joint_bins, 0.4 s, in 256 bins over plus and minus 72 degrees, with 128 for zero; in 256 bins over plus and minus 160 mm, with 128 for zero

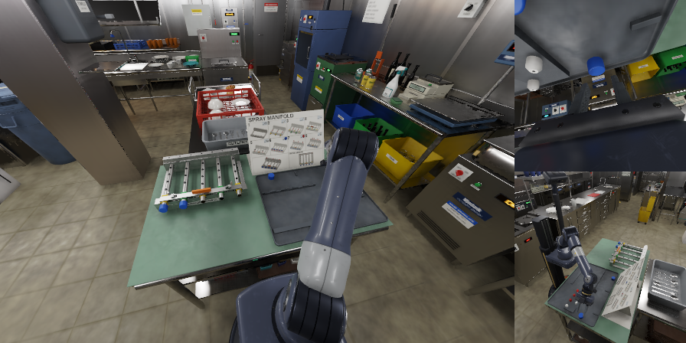R joints 34 57 60 -45 48 -98, 542 -463 58, 1 -64 -77, 100 1 0, 42. Torso joints 526. Base. Camera 22 134 657, 70 -16 -69, -22 -98 0

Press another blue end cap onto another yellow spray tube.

128 128 129 128 128 129 97 128 128 128 128
